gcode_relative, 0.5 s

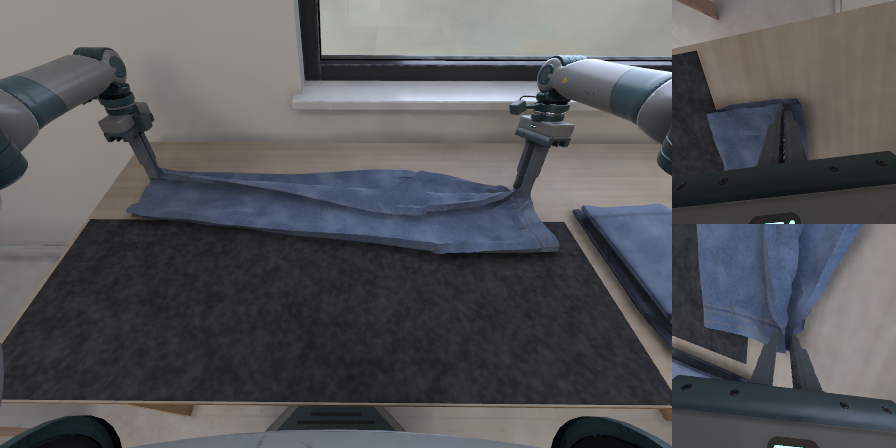R 664 -489 37, -37 0 -93, 93 0 -37, 20. L 718 501 37, -17 0 -99, 99 0 -17, 3. Base. Head 0 52. Camera 132 0 552, 62 0 -79, 0 -100 0

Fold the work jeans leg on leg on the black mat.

T1 G91 G1 X14.1 Y-0.3 Z3.9 A0.0 B0.0 C0.0 S44.0
T2 G91 G1 X0.0 Y0.0 Z0.0 A0.0 B0.0 C0.0 S5.1
